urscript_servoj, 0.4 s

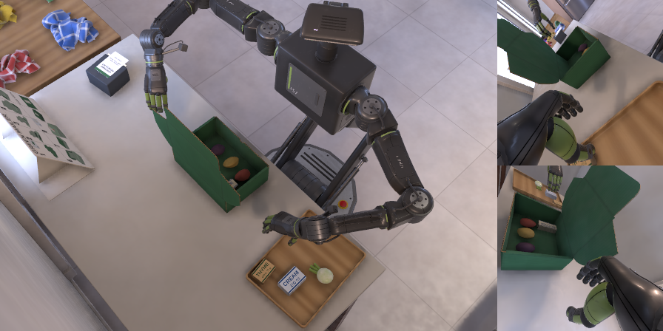R joints 83 90 -79 106 117 -60 -41, 413 -370 952, 5 6 -100, 62 78 8, 51, tips 15 14 124, 21 80 125, 4 80 125, -13 81 122, -28 82 110. L joints 76 67 -78 101 113 -63 -67, 455 252 890, 17 -1 -99, 0 100 -1, 61, tips 15 -9 124, 21 -84 125, 4 -85 125, -12 -86 121, -27 -88 110. Torso joints 357. Base. Camera 1019 652 2506, -36 -35 -87, -72 70 1
servoj([1.4570, 1.5622, -1.3810, 1.8489, 2.0408, -1.0554, -0.7147]) # right
rq_move(119) # right
set_thumb([0.015, 0.014, 0.124]) # right
set_index([0.021, 0.080, 0.125]) # right
set_middle([0.004, 0.080, 0.125]) # right
set_ring([-0.013, 0.081, 0.122]) # right
set_little([-0.028, 0.082, 0.110]) # right
servoj([1.3265, 1.1659, -1.3577, 1.7590, 1.9791, -1.1068, -1.1625]) # left
rq_move(94) # left
set_thumb([0.015, -0.009, 0.124]) # left
set_index([0.021, -0.084, 0.125]) # left
set_middle([0.004, -0.085, 0.125]) # left
set_ring([-0.012, -0.086, 0.121]) # left
set_little([-0.027, -0.088, 0.110]) # left
set_torso([0.357])
set_base([0.000, 0.000, 0.0000])

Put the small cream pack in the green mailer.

servoj([1.4576, 1.5619, -1.3806, 1.8486, 2.0408, -1.0566, -0.7144]) # right
rq_move(118) # right
set_index([0.021, 0.079, 0.125]) # right
set_middle([0.004, 0.079, 0.125]) # right
servoj([1.2681, 1.1252, -1.3163, 1.4160, 2.0532, -1.2333, -1.4683]) # left
rq_move(93) # left
set_index([0.021, -0.085, 0.125]) # left
set_little([-0.028, -0.087, 0.110]) # left
